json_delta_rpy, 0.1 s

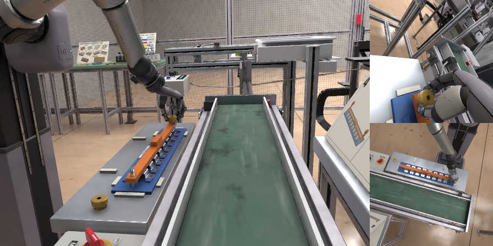R 452 3 890, -1 1 -100, 84 53 0, 22, tips 11 21 104, 21 55 105, 5 56 105, -8 35 48. Base. Camera 656 -964 1138, -16 95 -26, 99 15 -5

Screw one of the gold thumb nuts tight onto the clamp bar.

{"arm": {"rotation": {"roll": 0.0, "pitch": 0.1, "yaw": -11.5}, "grip": 0.09}}
